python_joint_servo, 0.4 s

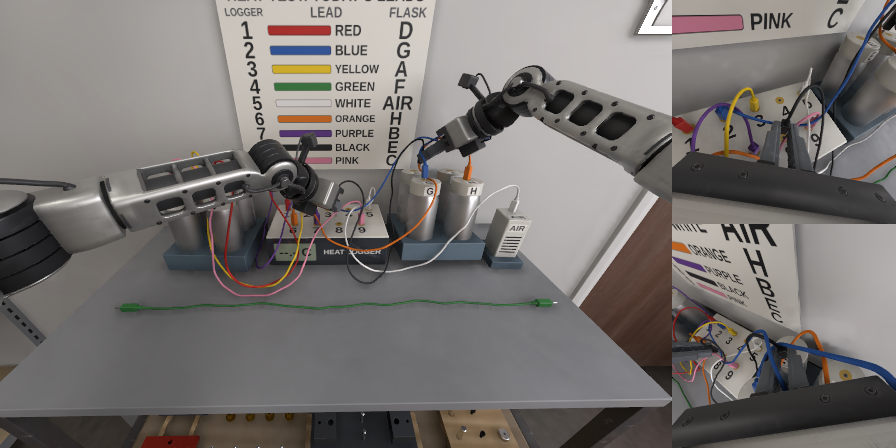R joints 99 37 -83 51 -70 59 -29, 694 -234 1024, 59 48 -65, 63 -77 0, 11. L joints 91 20 -88 77 -112 46 28, 635 -21 933, 61 -46 -64, -60 -80 0, 11. Torso joints 296. Base. Head -3 31. Camera 128 -4 1192, 85 -4 -52, -4 -100 0
right.servo_j([1.725, 0.639, -1.449, 0.884, -1.225, 1.038, -0.499])
right.gripper.move(0.011)
left.servo_j([1.580, 0.352, -1.530, 1.349, -1.946, 0.810, 0.497])
left.gripper.move(0.011)
torso.move(0.296)
base.move(0.000, 0.000, 0.000)
head.move(-0.044, 0.550)

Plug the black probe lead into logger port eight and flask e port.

right.servo_j([1.723, 0.623, -1.452, 0.862, -1.231, 1.021, -0.495])
right.gripper.move(0.000)
left.servo_j([1.578, 0.350, -1.530, 1.342, -1.943, 0.808, 0.491])
left.gripper.move(0.000)
head.move(-0.042, 0.551)
